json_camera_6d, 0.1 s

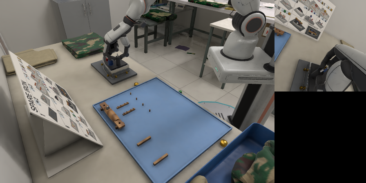R -109 -172 963, 1 79 61, -96 18 -22, 9, tips 22 43 155, 26 83 156, 9 64 89, -15 61 79, -31 59 73. Base. Camera 551, -2 -79 -61
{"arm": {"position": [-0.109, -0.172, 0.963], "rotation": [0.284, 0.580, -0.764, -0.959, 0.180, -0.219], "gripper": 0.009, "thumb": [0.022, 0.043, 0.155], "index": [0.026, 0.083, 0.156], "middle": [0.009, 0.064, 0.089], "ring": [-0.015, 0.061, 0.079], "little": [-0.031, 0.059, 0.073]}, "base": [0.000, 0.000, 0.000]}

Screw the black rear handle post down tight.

{"arm": {"position": [-0.108, -0.170, 0.961], "rotation": [0.281, 0.582, -0.763, -0.960, 0.182, -0.214], "gripper": 0.010, "thumb": [0.022, 0.043, 0.155], "index": [0.026, 0.084, 0.156], "middle": [0.009, 0.064, 0.089], "ring": [-0.014, 0.060, 0.079], "little": [-0.030, 0.059, 0.073]}, "base": [0.000, 0.000, 0.000]}
